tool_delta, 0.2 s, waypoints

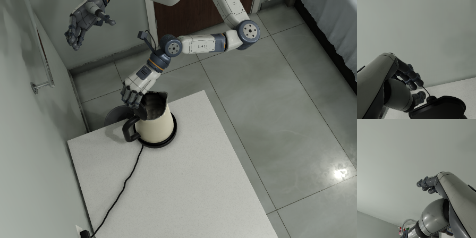R -255 787 624, 44 -17 -88, -89 7 -46, 96, tips 15 -12 123, 21 106 124, 4 106 125, -13 107 122, -28 104 102. L -185 1046 552, -31 90 -29, 64 43 64, 8, tips 15 -35 124, 21 -58 125, 4 -58 125, -13 -58 122, -28 -60 109. Camera 2299, -2 91 42, 100 2 0

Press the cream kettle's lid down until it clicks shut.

R500499500500500500500 L498516507501500500493t500493498i500503499m500502499r500500500l500501500
